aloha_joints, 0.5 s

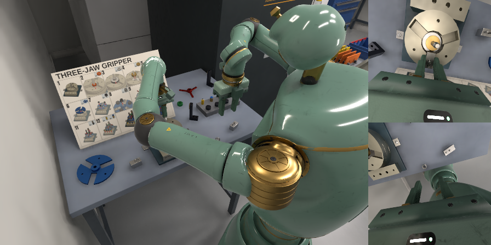R joints 112 23 -81 131 -112 115 100, 313 -58 166, 0 -1 -100, -48 -88 1, 43. L joints 94 6 -80 64 136 -134 81, 544 43 78, -18 10 -98, 45 89 1, 19. Torso joints 261. Base. Camera 77 567 685, 42 -62 -67, -83 -56 0
[1.648, 0.109, -1.395, 1.123, 2.366, -2.344, 1.421, 0.18, 1.951, 0.401, -1.417, 2.284, -1.948, 2.000, 1.746, 0.39, 0.261, 0.000, 0.000, 0.000]

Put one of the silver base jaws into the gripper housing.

[1.647, 0.109, -1.396, 1.125, 2.366, -2.343, 1.422, 0.29, 1.951, 0.401, -1.417, 2.284, -1.948, 2.000, 1.745, 0.39, 0.261, 0.000, 0.000, 0.000]
